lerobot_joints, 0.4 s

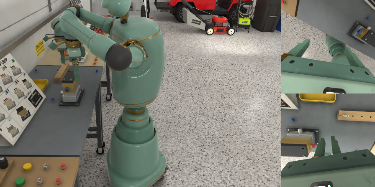R joints 118 40 -101 117 -109 101 41, 427 -146 1021, 2 1 -100, 6 -100 0, 20. L joints 141 65 -104 128 -103 122 -156, 350 271 1122, 0 0 -100, 5 -100 0, 110. Torso joints 295. Base. Camera 331 1276 1567, -24 -84 -49, -97 25 4
{"right_j1.pos": 117.6, "right_j2.pos": 39.6, "right_j3.pos": -101.3, "right_j4.pos": 117.2, "right_j5.pos": -109.0, "right_j6.pos": 100.8, "right_j7.pos": 41.0, "right_grip.pos": 18, "left_j1.pos": 140.8, "left_j2.pos": 64.9, "left_j3.pos": -103.8, "left_j4.pos": 128.1, "left_j5.pos": -103.3, "left_j6.pos": 121.8, "left_j7.pos": -155.7, "left_grip.pos": 100, "t1.pos": 295.3, "forward.pos": 0.0, "left.pos": 0.0, "turn_left.pos": 0.0}

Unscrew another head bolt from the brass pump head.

{"right_j1.pos": 117.1, "right_j2.pos": 37.1, "right_j3.pos": -98.6, "right_j4.pos": 117.9, "right_j5.pos": -109.1, "right_j6.pos": 102.9, "right_j7.pos": 60.3, "right_grip.pos": 18, "left_j1.pos": 140.7, "left_j2.pos": 64.9, "left_j3.pos": -103.8, "left_j4.pos": 128.1, "left_j5.pos": -103.4, "left_j6.pos": 121.6, "left_j7.pos": -155.6, "left_grip.pos": 100, "t1.pos": 296.0, "forward.pos": -0.1, "left.pos": -0.1, "turn_left.pos": 0.0}
